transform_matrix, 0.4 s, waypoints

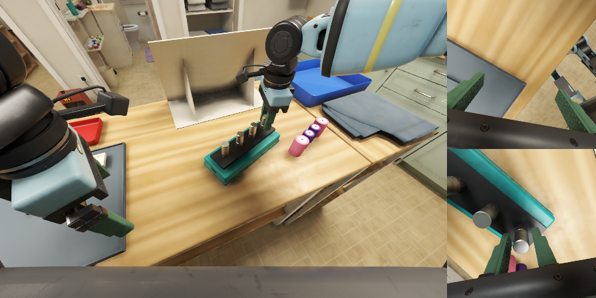R 568 -129 85, 0 0 -100, 100 7 0, 32. L 307 185 147, 0 0 -100, -75 -66 0, 110. Base. Head 0 51. Camera 215 0 385, 63 0 -77, 0 -100 0
right matrix: -0.067 0.998 -0.004 0.568 0.998 0.067 -0.002 -0.129 -0.001 -0.004 -1.000 0.085; gripper: 0.032
left matrix: 0.664 -0.748 -0.004 0.307 -0.748 -0.664 0.003 0.185 -0.004 0.001 -1.000 0.147; gripper: 0.110
base: 0.000 0.000 0.000
head: 0.000 0.885

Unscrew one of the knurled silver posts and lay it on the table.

right matrix: -0.067 0.998 -0.006 0.568 0.998 0.067 -0.001 -0.129 -0.001 -0.006 -1.000 0.085; gripper: 0.012
left matrix: 0.664 -0.748 -0.004 0.306 -0.748 -0.664 0.003 0.185 -0.004 0.001 -1.000 0.147
